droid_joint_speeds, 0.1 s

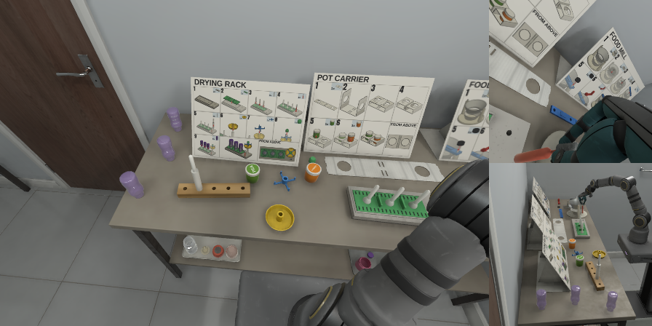R joints 39 26 -18 86 24 33 -43, 404 -428 190, -11 -18 -98, 87 -49 -1, 3, tips 13 27 104, 13 46 106, 5 38 54. Torso joints 533. Base. Head 5 50. Camera 16 165 681, 64 6 -77, 9 -100 0

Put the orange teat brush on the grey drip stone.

[0.04, 0.14, -0.02, 0.15, 0.34, -0.23, -0.37, 1.00, 0.000, 0.000, 0.000, 0.000, 0.000, 0.000, 0.000, 0.000, 0.000, -0.008, 0.000, 0.000, 0.00, 0.00, 0.00]
